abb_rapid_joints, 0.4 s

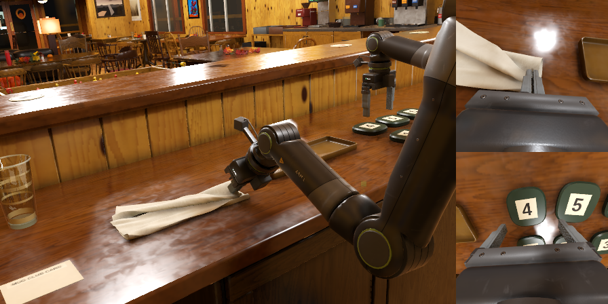R joints 55 25 45 21 -102 -5, 677 -371 75, 0 0 -100, 0 -100 0, 110. L joints 12 9 103 5 -68 6, 603 270 26, 73 2 -68, 2 -100 0, 2. Torso joints 800. Camera -162 820 422, 78 -55 -31, -59 -80 -7
T_ROB_R: MoveAbsJ [54.6,24.8,45.5,20.6,-101.8,-4.6], vmax, fine, tool0;
T_ROB_R: g_MoveTo 110.0;
T_ROB_L: MoveAbsJ [11.8,9.4,103.5,5.0,-67.5,6.4], vmax, fine, tool0;
T_ROB_L: g_MoveTo 2.4;
Set_torso [800.2];

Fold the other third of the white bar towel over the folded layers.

T_ROB_L: MoveAbsJ [11.8,9.5,103.5,5.1,-67.7,6.4], vmax, fine, tool0;
T_ROB_L: g_MoveTo 26.4;
